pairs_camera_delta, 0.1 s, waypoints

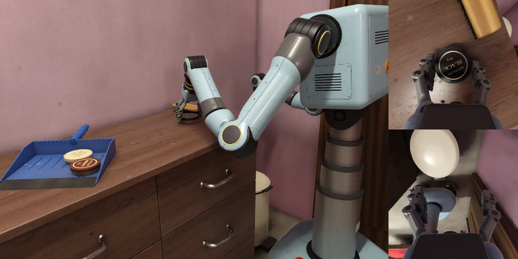R 348 -27 1667, 10 96 25, 70 -25 68, 104. L -20 -50 1235, -11 71 70, 95 -13 29, 72. Camera 1150, -4 -95 -30

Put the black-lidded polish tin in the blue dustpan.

R: position x=+0 y=-1 z=+0 rotation rx=+0.1 ry=-0.1 rz=+0.2 | L: position x=-12 y=-48 z=-26 rotation rx=-0.2 ry=-4.1 rz=-1.2 grip=-11
